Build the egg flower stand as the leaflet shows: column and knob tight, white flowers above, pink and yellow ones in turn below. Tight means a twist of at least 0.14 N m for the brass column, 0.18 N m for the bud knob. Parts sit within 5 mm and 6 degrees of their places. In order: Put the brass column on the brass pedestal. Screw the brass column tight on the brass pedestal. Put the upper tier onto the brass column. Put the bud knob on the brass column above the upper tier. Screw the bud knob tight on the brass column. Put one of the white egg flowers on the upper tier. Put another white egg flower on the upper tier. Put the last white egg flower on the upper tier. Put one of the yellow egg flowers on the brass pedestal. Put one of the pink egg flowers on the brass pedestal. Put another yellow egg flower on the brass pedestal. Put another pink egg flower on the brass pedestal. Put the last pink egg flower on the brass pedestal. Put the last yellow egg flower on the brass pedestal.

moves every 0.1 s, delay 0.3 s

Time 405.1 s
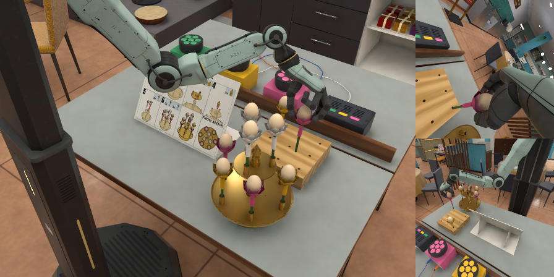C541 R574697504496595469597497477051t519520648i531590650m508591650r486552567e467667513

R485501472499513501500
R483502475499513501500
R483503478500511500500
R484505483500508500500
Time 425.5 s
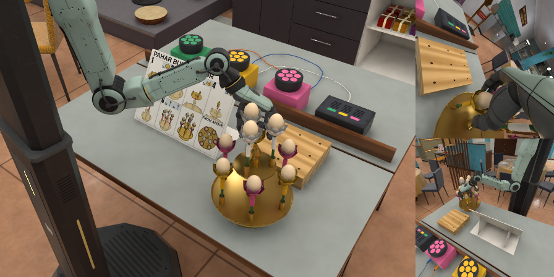C541 R537709496504595468600496500067t520513649i531599650m508599650r487549576e426682507

hold
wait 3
R501492502
R502484505
R502476510
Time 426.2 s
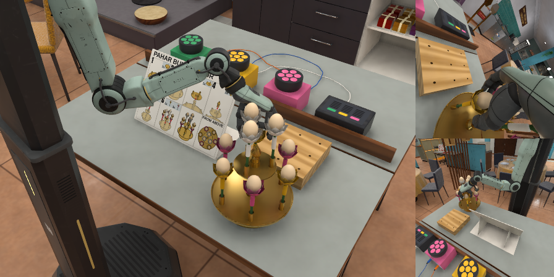C541 R537709496504595468600496500066t520513649i531599650m508599650r487549580e426682507

R501472515
R501471520502501501500
R501471524503501501500
R503473525504501501500
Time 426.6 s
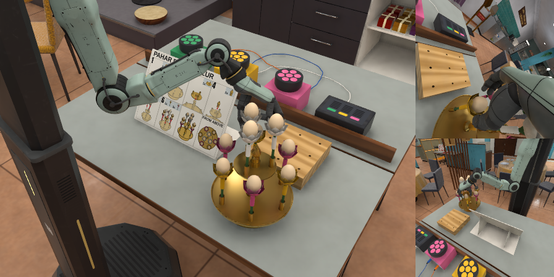C541 R537701499504595468600496500066t520513649i531599650m508599650r487549580e428682507

R504476523504502501500
R503486515
hold
R500500500501500500500
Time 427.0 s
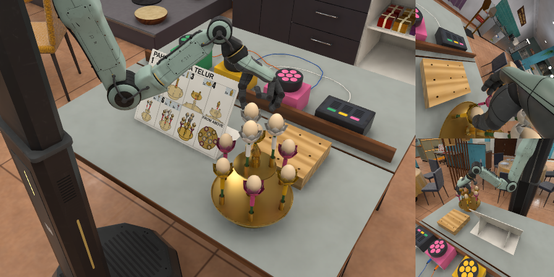C541 R538689509503596472600496498066t520513649i531599650m508599650r487549580e436680510

hold
hold
R502491512502501500500t500498500i500502500m500502500
R505481524504502500500t500495500i500505500m500506500
